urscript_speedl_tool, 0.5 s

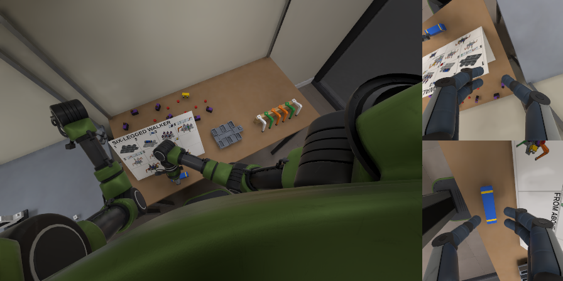R -180 910 181, -4 100 7, -29 -8 95, 40, tips 0 -29 146, 12 28 147, -12 28 147. L -494 681 282, 5 100 0, -100 5 8, 31, tips 0 25 146, 12 -24 147, -12 -24 147. Base. Camera 1006, 0 93 38, 100 0 0

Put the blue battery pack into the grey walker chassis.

speedl(in_tool([0.001, -0.004, 0.045, 0.01, -0.01, -0.02]), a=5) # right
rq_move(174) # right
set_thumb([0.000, 0.000, 0.000]) # right
set_index([0.000, 0.000, 0.000]) # right
set_middle([0.000, 0.000, 0.000]) # right
speedl(in_tool([0.000, 0.000, 0.000, 0.00, 0.00, 0.00]), a=5) # left
rq_move(192) # left
set_thumb([0.000, 0.000, 0.000]) # left
set_index([0.000, 0.000, 0.000]) # left
set_middle([0.000, 0.000, 0.000]) # left
set_base([0.000, 0.000, 0.000])
